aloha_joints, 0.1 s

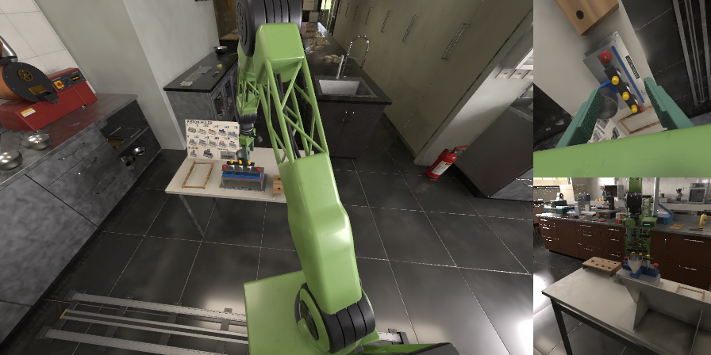R joints -9 40 105 0 34 131, 831 123 297, 0 0 -100, -85 53 0, 70. Torso joints 816. Base. Camera 19 179 938, 68 -13 -72, -19 -98 0
[-0.158, 0.704, 1.838, 0.003, 0.598, 2.280, 0.67, 0.816, 0.000, 0.000, 0.000]

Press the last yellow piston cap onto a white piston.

done
